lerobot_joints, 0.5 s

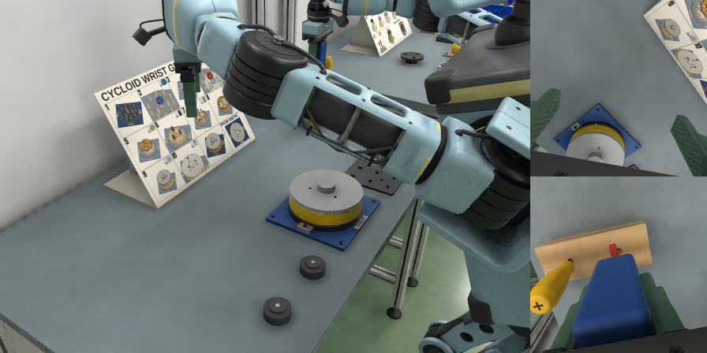R joints 122 36 -99 50 -82 94 12, 636 -383 207, 0 0 -100, -3 100 0, 42. L joints 132 19 -100 54 -72 99 71, 619 188 301, 0 0 -100, 60 -80 0, 110. Torso joints 452. Base. Camera 12 855 688, 46 -70 -54, -84 -54 0
{"right_j1.pos": 122.1, "right_j2.pos": 36.2, "right_j3.pos": -98.8, "right_j4.pos": 49.8, "right_j5.pos": -81.7, "right_j6.pos": 93.9, "right_j7.pos": 11.7, "right_grip.pos": 38, "left_j1.pos": 132.3, "left_j2.pos": 19.3, "left_j3.pos": -100.5, "left_j4.pos": 53.8, "left_j5.pos": -71.7, "left_j6.pos": 99.1, "left_j7.pos": 70.9, "left_grip.pos": 100, "t1.pos": 452.0, "forward.pos": 0.0, "left.pos": 0.0, "turn_left.pos": 0.0}

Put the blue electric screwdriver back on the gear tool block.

{"right_j1.pos": 122.0, "right_j2.pos": 36.3, "right_j3.pos": -101.0, "right_j4.pos": 50.4, "right_j5.pos": -80.4, "right_j6.pos": 91.9, "right_j7.pos": 12.0, "right_grip.pos": 29, "left_j1.pos": 132.4, "left_j2.pos": 19.4, "left_j3.pos": -100.4, "left_j4.pos": 53.8, "left_j5.pos": -71.7, "left_j6.pos": 99.1, "left_j7.pos": 70.9, "left_grip.pos": 100, "t1.pos": 451.7, "forward.pos": -0.2, "left.pos": -0.1, "turn_left.pos": 0.0}
